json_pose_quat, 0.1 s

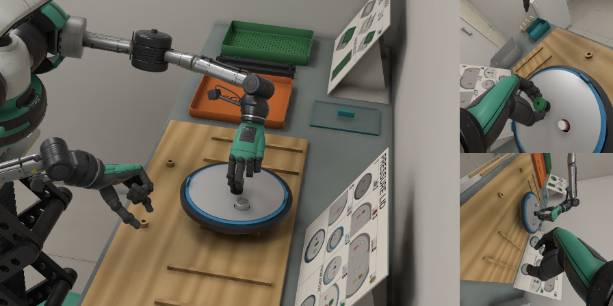R 459 -300 217, 63 -13 -76, 20 98 0, 24, tips 15 20 124, 15 74 126, 6 43 74, -10 40 66, -21 40 59. L 608 2 119, 1 -1 -100, 5 100 -1, 24, tips 16 -25 125, 24 -65 125, 6 -63 125, -10 -43 56, -22 -42 51. Base. Camera 781 -1453 1149, -11 83 -55, 98 17 6
{"right": {"position": [0.459, -0.300, 0.217], "rotation": [0.342, 0.097, 0.934, -0.033], "gripper": 0.024, "thumb": [0.015, 0.020, 0.124], "index": [0.015, 0.074, 0.126], "middle": [0.006, 0.043, 0.074], "ring": [-0.010, 0.040, 0.066], "little": [-0.021, 0.040, 0.059]}, "left": {"position": [0.608, 0.002, 0.119], "rotation": [0.004, 0.024, 1.000, -0.005], "gripper": 0.024, "thumb": [0.016, -0.025, 0.125], "index": [0.024, -0.065, 0.125], "middle": [0.006, -0.063, 0.125], "ring": [-0.010, -0.043, 0.056], "little": [-0.022, -0.042, 0.051]}, "base": [0.000, 0.000, 0.000]}

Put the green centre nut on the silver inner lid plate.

{"right": {"thumb": [0.015, 0.019, 0.124], "middle": [0.007, 0.044, 0.074], "ring": [-0.010, 0.040, 0.065], "little": [-0.021, 0.039, 0.059]}, "left": {"position": [0.607, 0.002, 0.118], "rotation": [0.005, -0.011, 1.000, -0.001], "gripper": 0.027, "thumb": [0.015, -0.024, 0.125], "index": [0.024, -0.067, 0.125], "middle": [0.006, -0.065, 0.125], "ring": [-0.010, -0.044, 0.055], "little": [-0.021, -0.042, 0.051]}}
